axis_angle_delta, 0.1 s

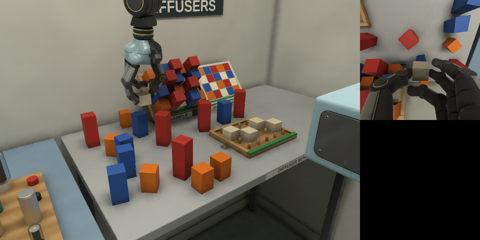R 780 158 1025, 13 2 -99, 8 100 3, 35, tips 0 -29 176, 30 37 178, 0 29 179, -30 -17 149. Base. Camera 22 512 1286, 77 -50 -40, -55 -83 -2

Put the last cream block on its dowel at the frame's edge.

position: -3.6 -4.2 0.0; rotation: 0.24 0.38 0.89 1.1; gripper: 2.0; thumb: 0.0 1.1 -0.3; index: 0.0 -0.1 0.0; middle: 0.0 -1.4 -0.4; ring: 0.0 0.0 -0.1
base: 0.0 0.0 0.0
